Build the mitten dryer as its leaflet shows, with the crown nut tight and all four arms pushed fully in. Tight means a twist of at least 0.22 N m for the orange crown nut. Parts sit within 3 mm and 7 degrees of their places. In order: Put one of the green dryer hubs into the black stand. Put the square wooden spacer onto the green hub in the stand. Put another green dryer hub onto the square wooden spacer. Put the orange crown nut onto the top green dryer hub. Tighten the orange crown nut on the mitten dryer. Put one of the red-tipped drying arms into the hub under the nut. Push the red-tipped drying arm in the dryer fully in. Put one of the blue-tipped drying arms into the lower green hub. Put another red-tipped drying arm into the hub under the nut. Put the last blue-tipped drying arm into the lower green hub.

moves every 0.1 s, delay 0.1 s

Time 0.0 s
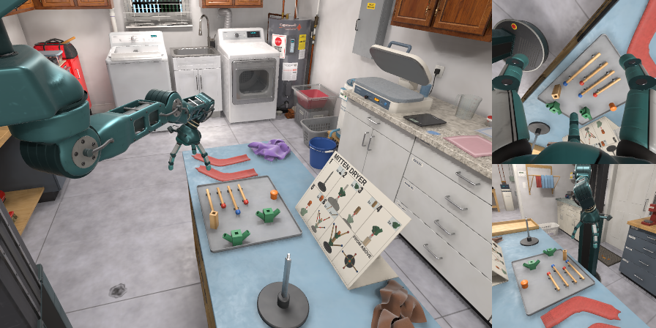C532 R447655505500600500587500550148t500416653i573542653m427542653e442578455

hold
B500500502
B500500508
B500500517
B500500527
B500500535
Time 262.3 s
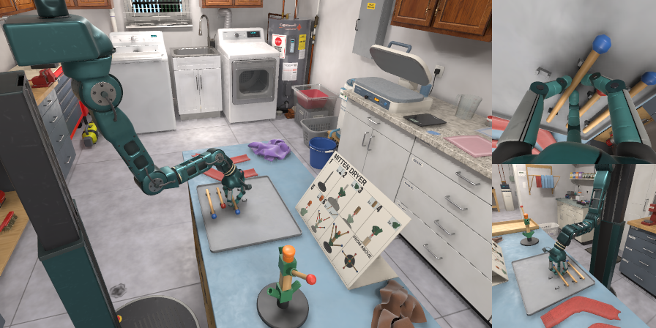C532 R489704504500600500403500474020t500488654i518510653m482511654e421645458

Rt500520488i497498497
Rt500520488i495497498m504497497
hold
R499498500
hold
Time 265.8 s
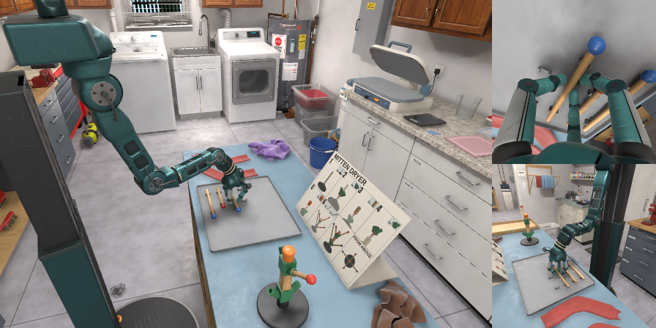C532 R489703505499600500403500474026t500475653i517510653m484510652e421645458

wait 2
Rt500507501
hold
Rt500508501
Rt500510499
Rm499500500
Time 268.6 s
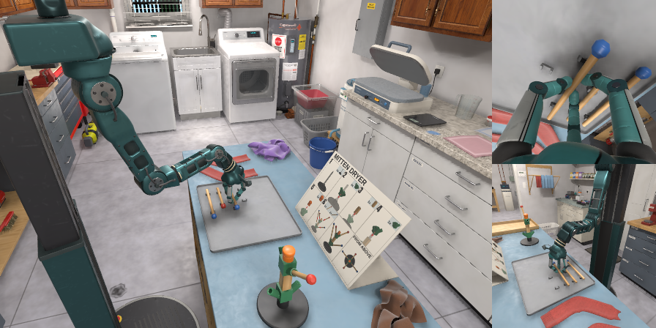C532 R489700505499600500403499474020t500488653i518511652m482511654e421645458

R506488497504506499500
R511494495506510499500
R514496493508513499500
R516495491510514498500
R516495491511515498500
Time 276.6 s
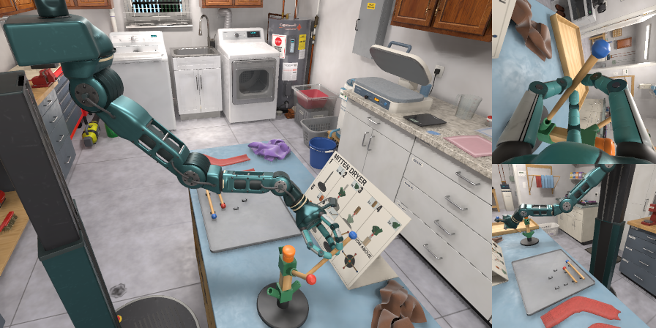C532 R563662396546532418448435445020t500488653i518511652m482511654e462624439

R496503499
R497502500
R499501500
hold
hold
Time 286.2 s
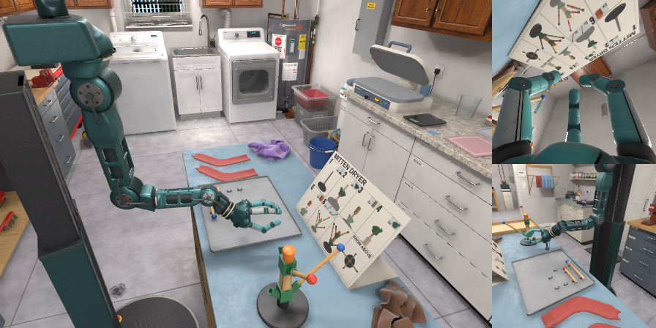C532 R528672448600500509497409540029t500467653i516509651m485509653e404648444

R490503519486487502500
R490502518487488502500
R490502517486488502500
R490502517486487502500
R490503517486487503500
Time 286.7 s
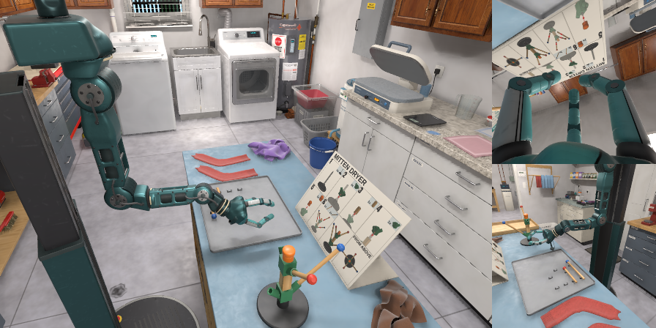C532 R522674459595509531488422561029t500467653i516509651m485509653e400648443

R490503518486488503500
R490502518486487502500
R490502518486487502500
R490503517486487502500
R490504516486487502500
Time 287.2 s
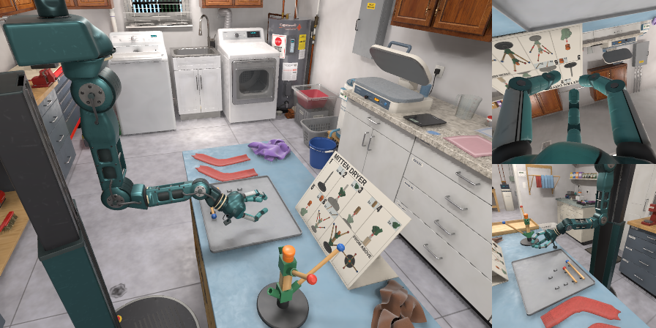C532 R516676470583526549473441576029t500467653i516509651m485509653e398648443

R490504515486488502500
R489503516487487502500
R489503516487487502500
R490503515486487501500
R490503515486487501500
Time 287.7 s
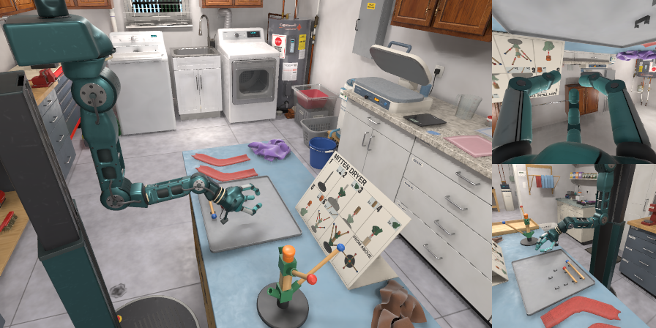C532 R510678477571540558458459581029t500467653i516509651m485509653e398648442

R490503515487487502500
R490503516487487502500
R490503516487486502500
R489503514487486502500
R489502513487486501500
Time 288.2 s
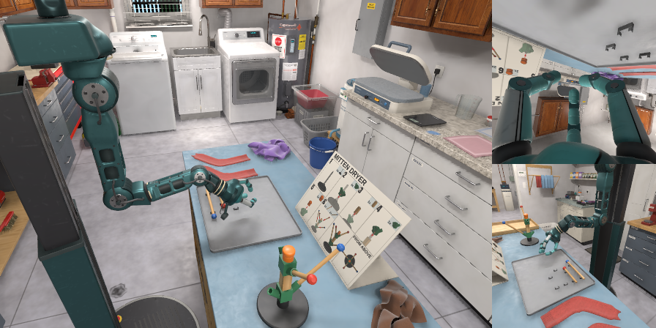C532 R503680486553559561437479575029t500467653i516509651m485509653e400648442

R489502514487486501500
R489503514487487501500
R489503514487487502500
R488503513487486502500
R488503513487485501500
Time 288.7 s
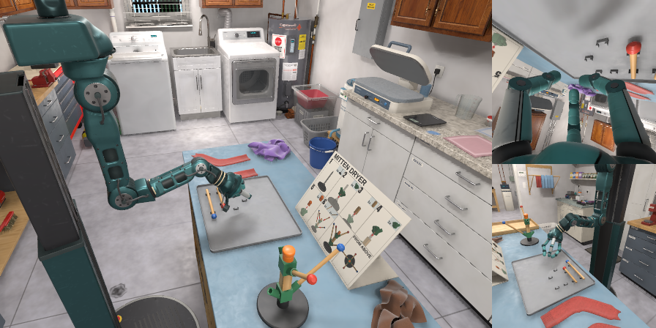C532 R497682493537574556422492562029t500467653i516509651m485509653e403648444

R488504513487486501500
R488504512488486502500
R488504511488485502500
R488504512488485502500
R487505512488486501500
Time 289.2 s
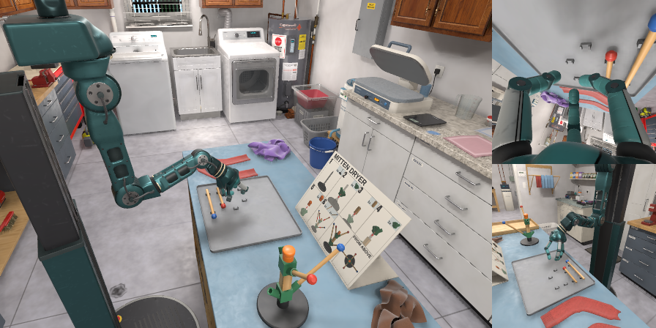C532 R490685499521587545408502539029t500467653i516509651m485509653e406648446

R487505512488486501500
R487505511488485502500
R488505511488485502500
R488505511488486502500
R488506511488486502500
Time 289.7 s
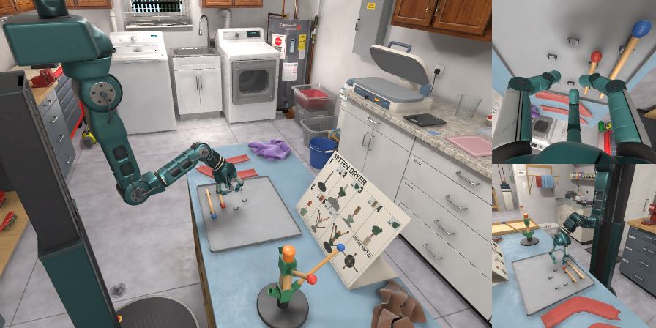C532 R483688504509595528401506512029t500467653i516509651m485509653e410648450

R487507511488485502500
R487507511489485502500
R487508510489485502500
R489508509490487501500
R490507508491489501500
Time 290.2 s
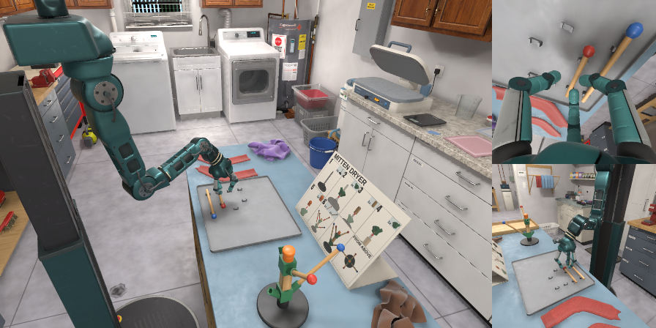C532 R476692509501600509401503484029t500467653i516509651m485509653e413647454

R492505506493491501500
R495506505495493501500
R497511502497497501500
R499514501
R500516500500500500500
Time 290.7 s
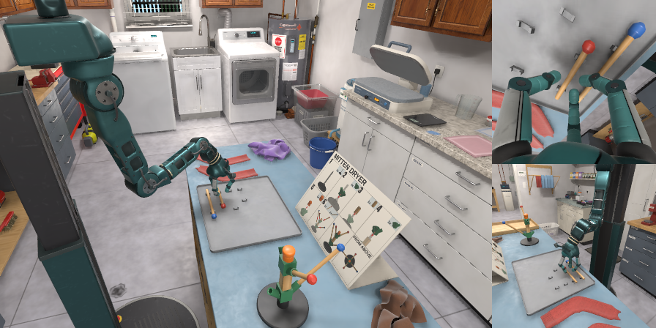C532 R473697511499600500403500475029t500467653i516509651m485509653e414646457

R500516499
R500513499
R500510500
R501508500
R501505500
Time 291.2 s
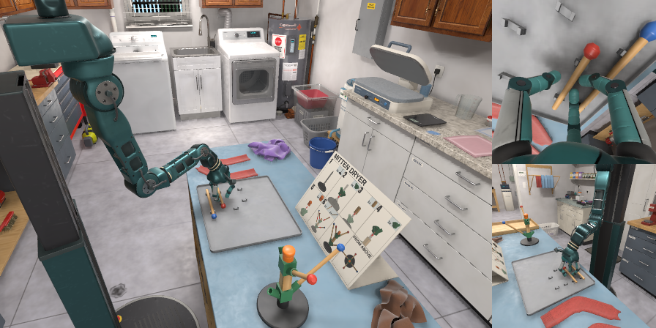C532 R474704511499600500403499475029t500467653i516509651m485509653e414646456

R502502501
R503500501
hold
hold
hold
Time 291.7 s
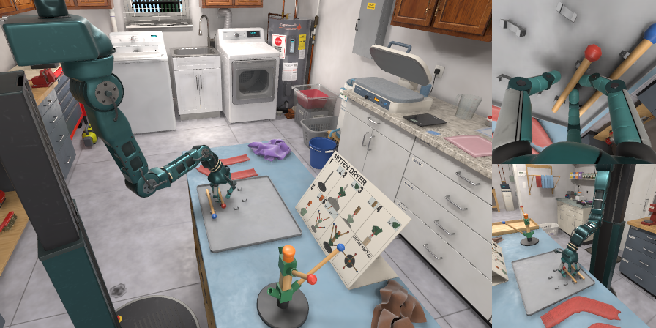C532 R474704511499600500403499475029t500467653i516509651m485509653e414646457

Rt500506503
hold
Rt500507502
Rt500512499
Rt500513498
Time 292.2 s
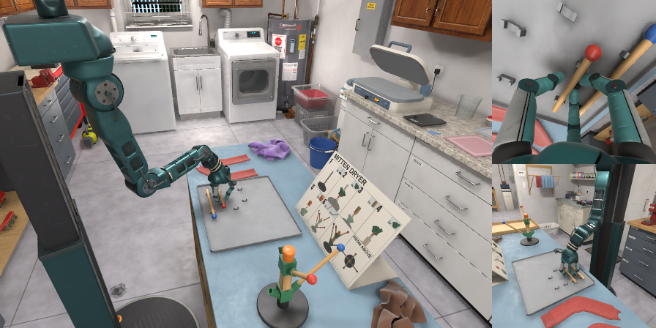C532 R474704511500600500403500475022t500478655i516509651m485509653e414646457

Rt500512497
Rt500507498
Rt500508497
hold
hold
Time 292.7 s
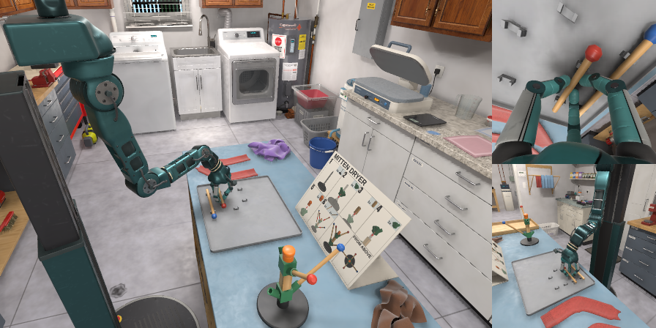C532 R474704511500600500403500475018t500485654i516509651m484509653e414646457

Rt500505499
Rt500507498
R500499500t500510496
R500498500t500513494
R500497500t500515492
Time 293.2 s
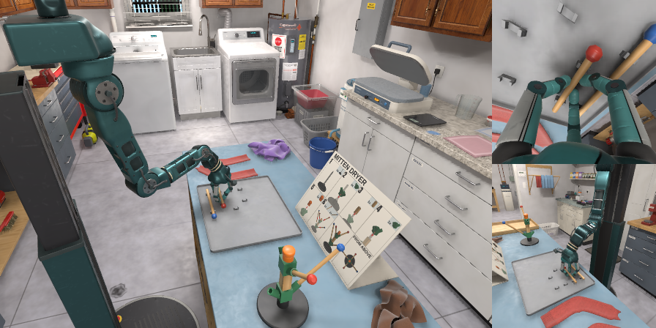C532 R474704511500600500403500475018t500486654i516509652m484509653e414646457

R500495500t500516490
R500494500
R500494501
R500496501t500502500
Rt500503501
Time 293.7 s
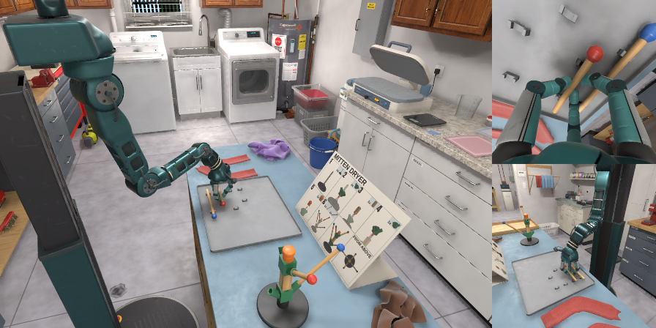C532 R474701511500600500403500475019t500485653i517510652m484509653e414646457

Rt500505500
Rt500509499
R500498500t500511496
R500493499t500513493
R501488499501501500500
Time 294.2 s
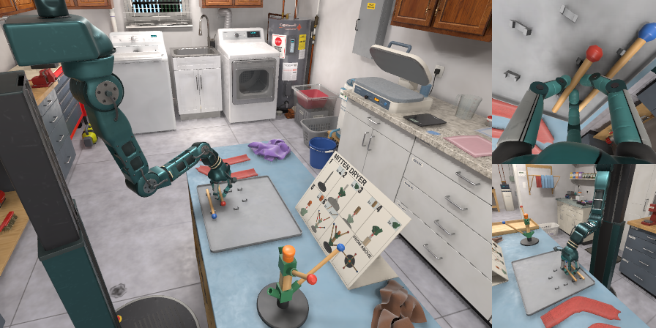C532 R475699511500600500403500475018t500486654i517510652m484509653e414646457

R504488496504504502500t500502497
R507490492508508504500t500503496
R509491490510511506500t500505495
R511491489512512507500t500509494
R511491489512512507500t500511495
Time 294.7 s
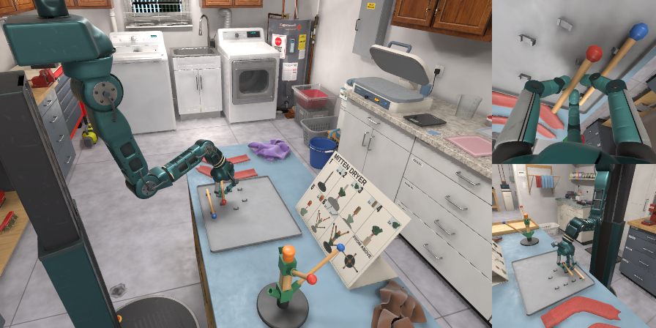C532 R479694507492598518401493491019t500485652i517510652m484509653e415646454

R511492487512513506500t500512496
R510492487512513506500t500510499
R510491487512512506500
R510490487512513506500
R510490486512513507500
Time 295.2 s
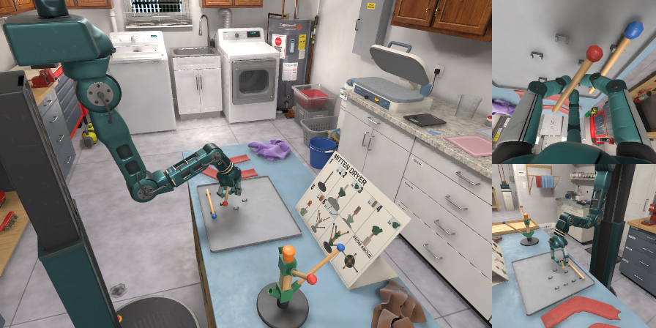C532 R484689501488590542403481512019t500486654i517510652m484509653e416647450

R510491486511512507500
R510492488511511506500
R506495493507508503500
R502498498502503501500
hold
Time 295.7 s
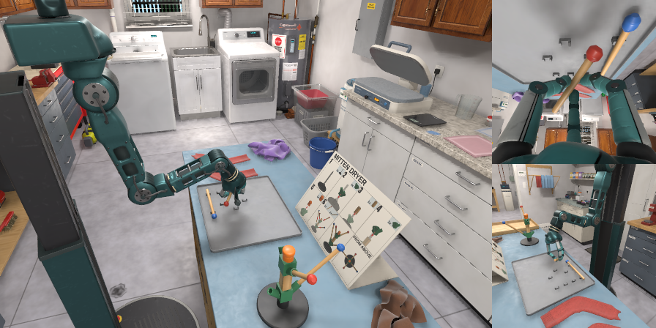C532 R487685497489583555407472522019t500486654i517510652m484509653e416647448

hold
R503496494505505503500
R507492488510511505500
R508490485512513506500
R508490485513512506500
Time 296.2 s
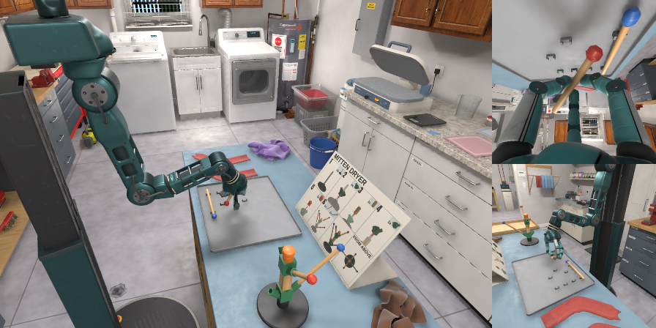C532 R490682493492573568413462531019t500486654i517510652m484509653e416647447

R508491486513512506500
R507491486512513507500
R507491486512513507500
R507490486512512506500
R507490486513512506500
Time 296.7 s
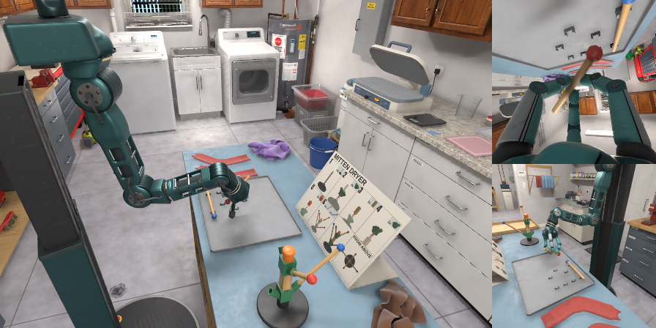C532 R494677487501557582425446538019t500486654i517510652m484509653e416647444

R508490485513512506500
R508490485513512506500
R508489485513512506500
R507489485513512506500
R507489484513512506500
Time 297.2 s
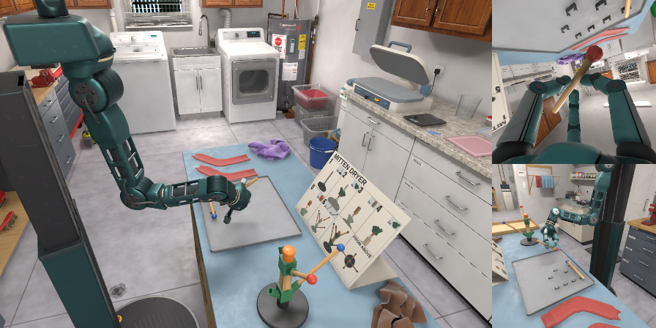C532 R499670478517534592443427538019t500486654i517510652m484509653e415647442

R507489484513512506500
R507489483513512506500
R506490484513511505500
R506491484513511505500
R506490484513512506500
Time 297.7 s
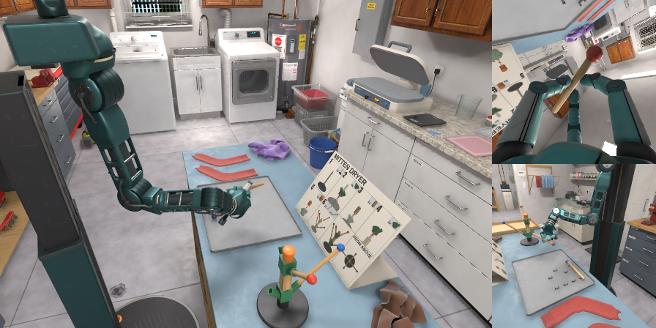C532 R503664470533516593457415530019t500486654i517510652m484509653e413647440

R506489483514512506500
R506488483514511505500
R507489482514511505500
R506490482514511505500
R506490481514511505500
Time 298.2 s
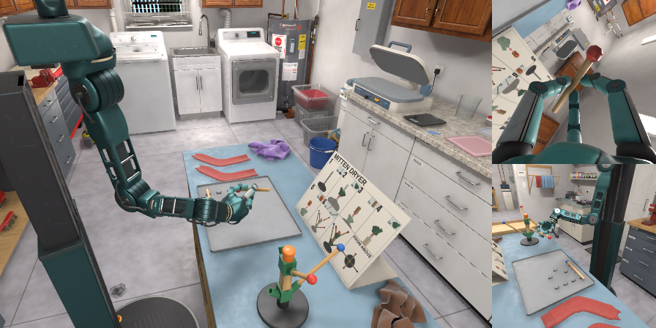C532 R507657459554495584473405512019t500486654i517510652m484509653e411648440

R507490481514511506500
R507490482514511506500
R506491481514511505500
R506492480514511505500
R506492480514511505500
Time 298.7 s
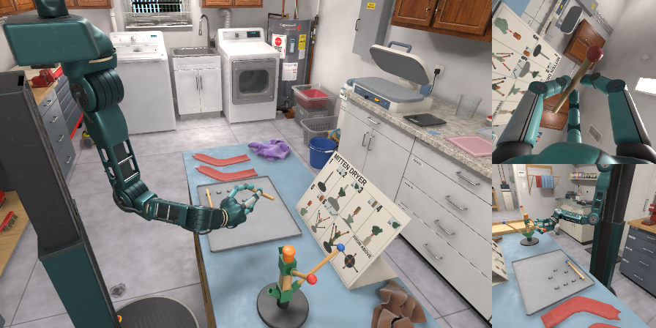C532 R511652448571481568483402491019t500486654i517510652m484509653e410648439

R506492480515510505500
R505492479515510505500
R505492479515511505500
R505492479514511505500
R505492479515510505500
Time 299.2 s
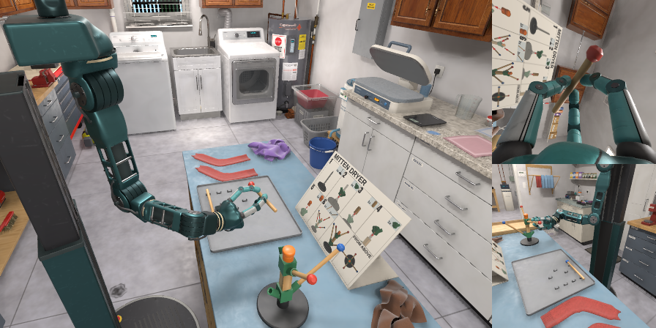C532 R514648437583474549488406469019t500486654i517510652m484509653e408648440

R505492478515510505500
R505492478515510505500
R506492478515510504500
R506492478515510504500
R506492478515510504500
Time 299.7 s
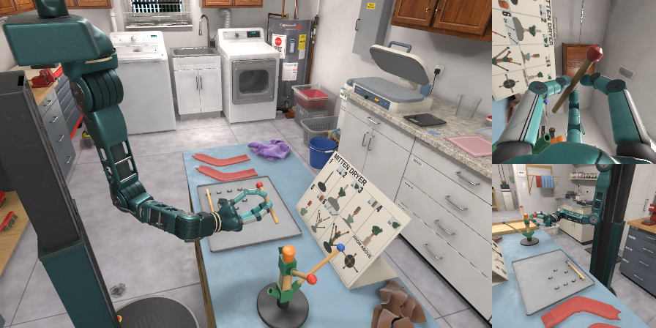C532 R518643424593471522488418444019t500486654i517510652m484509653e408648439

R505493478515510504500
R505493479514509503500
R505493482512507503500
R504494485509506502500
R503496489507504501500
